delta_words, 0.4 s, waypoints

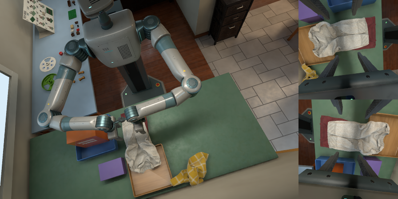R -365 1045 207, 0 100 -2, 23 -2 -97, 77. L -214 1044 246, 1 100 -2, -23 2 97, 77. Base. Camera 1244, -15 91 38, 99 16 0

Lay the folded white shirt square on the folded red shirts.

R left 11 down 35 away 58 tipaway 1 tipleft 1 close 29 L left 25 down 37 away 57 tipaway 1 close 29 B500500500
